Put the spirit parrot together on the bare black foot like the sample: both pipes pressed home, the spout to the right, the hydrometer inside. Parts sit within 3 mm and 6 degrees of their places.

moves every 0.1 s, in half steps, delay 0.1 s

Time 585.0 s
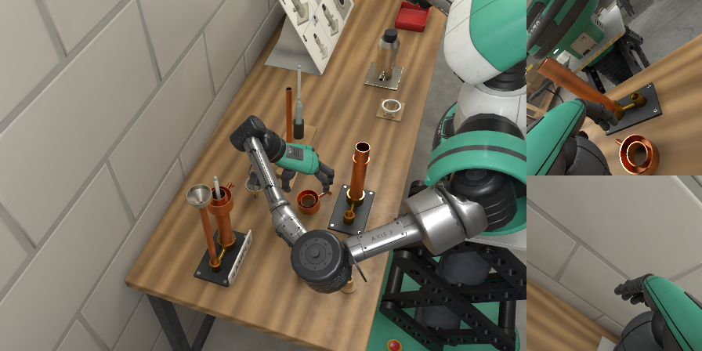C550 R505662533500600500406500534096t515488623i521606624m504606625r487607622l472604602e589669547 L517737437514599508401513508075t515499625i523409626m507408625r490459566l479461560e517697364

hold
hold
L500500500
hold
L500500500500502500500
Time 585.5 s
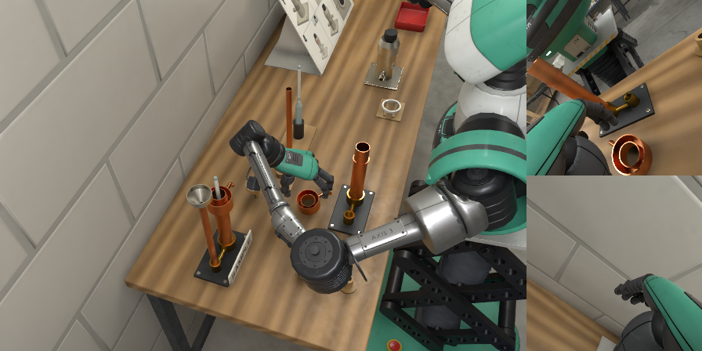C550 R505662533500600500406500534096t515488623i521606624m504606625r487607622l472604602e589669547 L516739436514599508401513510075t515499625i523409626m507408625r490459566l479461560e517696363

L502502500
L504508501
L504516501
L506524501
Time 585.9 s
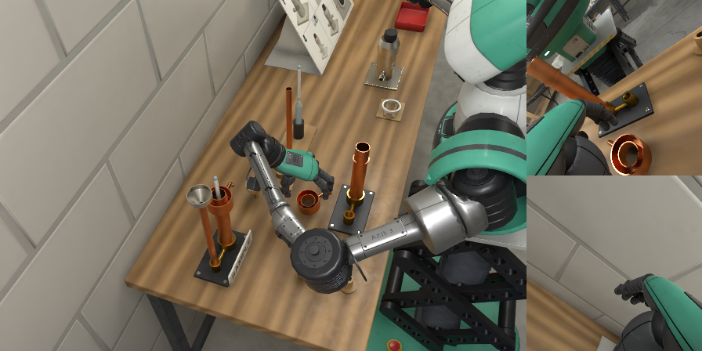C550 R505662533500600500406500534096t515488623i521606624m504606625r487607622l472604602e589669547 L517741436514599508402513511075t515499625i523409626m507408625r490459566l479461560e517696363

L506528503
L506530503t500498500i500501500m500503500
L504524503t500492500i500507500m500509500
L502514500t500489500i500510500m500512500
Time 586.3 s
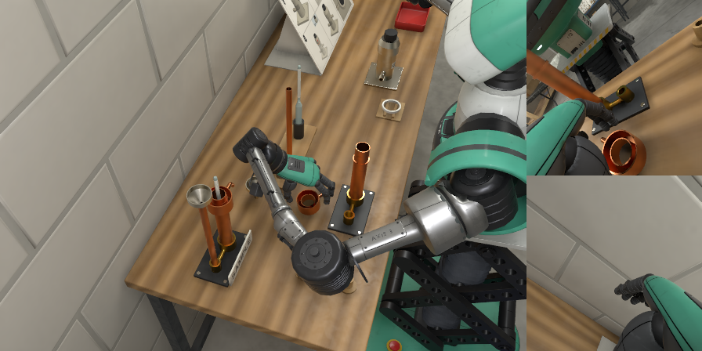C550 R505662533500600500406500534096t515488623i521606624m504606625r487607622l472604602e589669547 L518747437514599507402514511073t515497625i523410626m507410625r490459566l479461560e518698364

L502506500t500489500i500510500m500512500
Lt500490500i500510500m500512500
Lt500501500i500512500m500510500
L500500500t500498500i500500499m500500499
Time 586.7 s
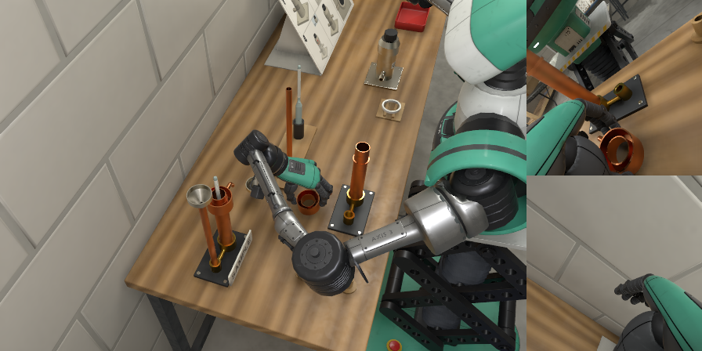C550 R505662533500600500406500534096t515488623i521606624m504606625r487607622l472604602e589668547 L518748437514599508402513511051t515488625i524422626m507423626r490459566l479461560e518699364

Lt500491499i500499499m500500499r500500498l500499498
Lt501485499i500499499m500501499r500500497l501500497
Li500502500l501499497
Lt501488499i499507500m500508499r500500497l501499497
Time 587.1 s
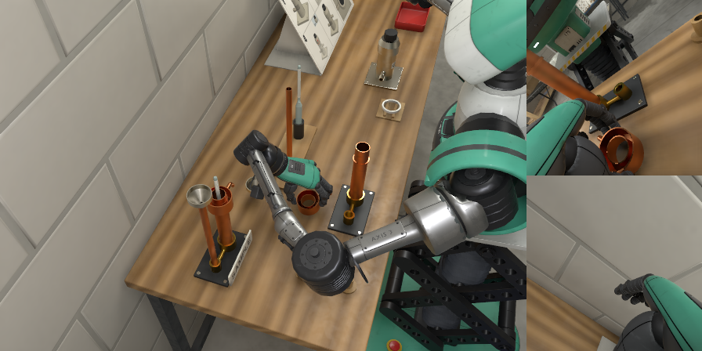C550 R505662533500600500406500534096t515488623i521606624m504606625r487607622l472604602e589669547 L518748437514599508402513511051t515487624i524420625m507421625r490459563l479461557e518699364

Lr500500497
L500494498i499507499l500500498
L500486500r500500497l500500498
L500472502500498502500
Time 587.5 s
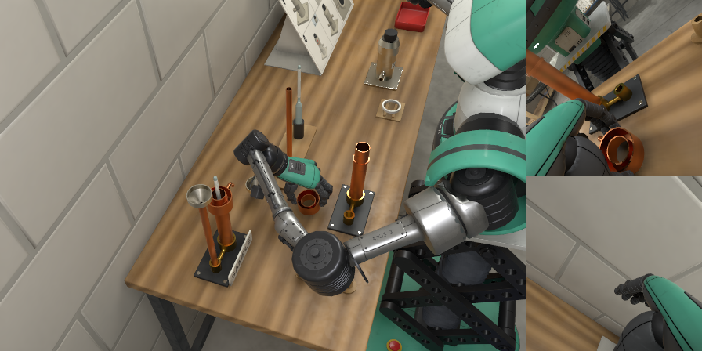C550 R505662533500600500406500534096t515488623i521606624m504606625r487607622l472604602e589669547 L518747437514599508402513511050t516487625i524421625m507422626r491460560l479460554e518699364

L502458509500496502500r499499497l500499498
L505438517500492502500e492478501
L509422526500488502500e489470506
L512412537500482502500r500499499l500499499e488468512
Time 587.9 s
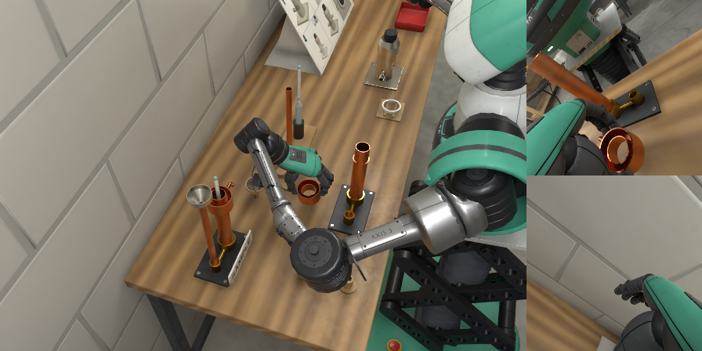C550 R505662533500600500406500534096t515488623i521606624m504606625r487607622l472604602e589669547 L519738439513599508401512507050t516487625i524422625m507422626r490459557l479459552e517697364

L516408546501478504500e487468518
L519406550499476504500
L522406549499474504500r500499499
L525410541499474504500
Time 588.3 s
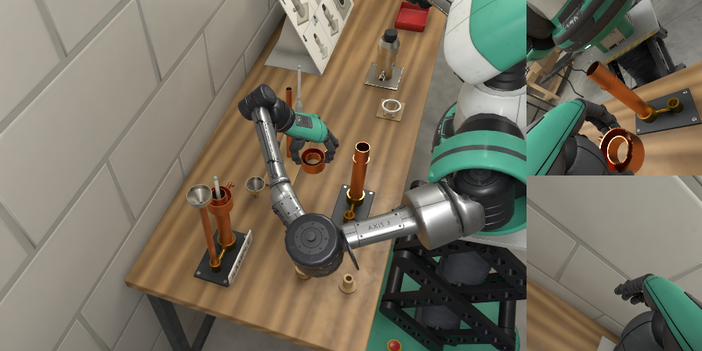C550 R505662533500600500406500534096t515488623i521606624m504606625r487607622l472604602e589669547 L521719449509599509401509492050t516487625i524422625m507423626r490458557l478458551e514690368

L534416527499476504500
L546424504499476504500e497466485
L556434484499474506500e501468464
L566448459499474504500e509476443
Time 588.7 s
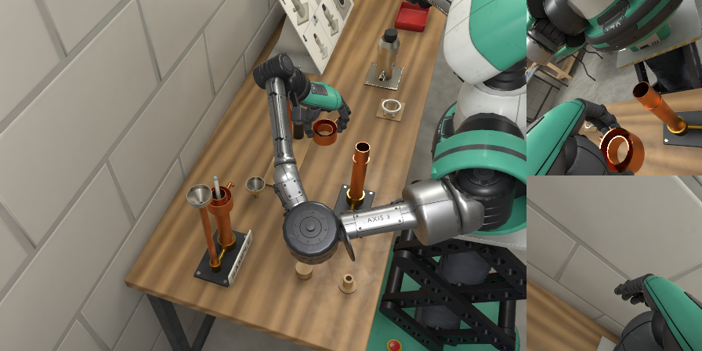C550 R505662533500600500406500534096t515488623i521606624m504606625r487607622l472604602e589669547 L529702453503600509404505474050t516487625i524422625m507423626r490457556l478458551e513683369

L573460446499476504500e514482433
L569474446497478504500e516486434
L559488454498480502500e517490442
L541500467498482500500
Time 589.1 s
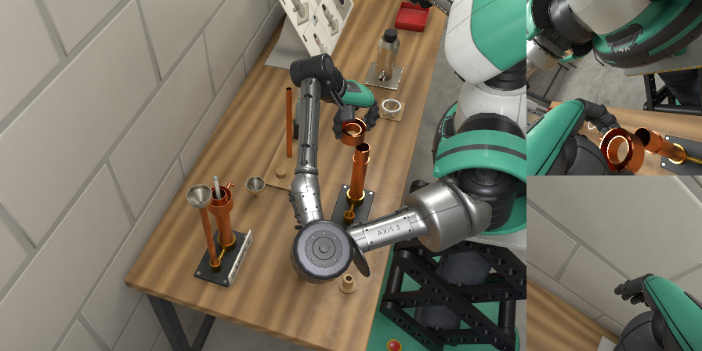C550 R505662533500600500406500534096t515488623i521606624m504606625r487607622l472604602e589668547 L543695443498600508409501458050t516487625i524422625m507422626r490457556l478458551e515679357

L524506480498488500500
L510510490498492500500
L503510496
L500506500
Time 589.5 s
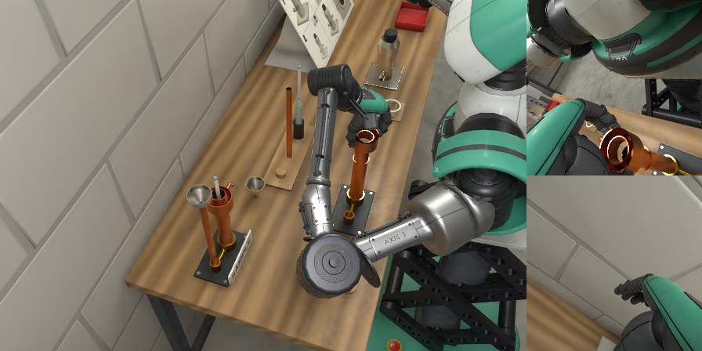C550 R505662533500600500406500534096t515488623i521606624m504606625r487607622l472604602e589669547 L547697439497600507413501450050t516487625i524422625m507422626r490457556l478458551e518678350

hold
hold
hold
Lt499488499i500505500
L498502500
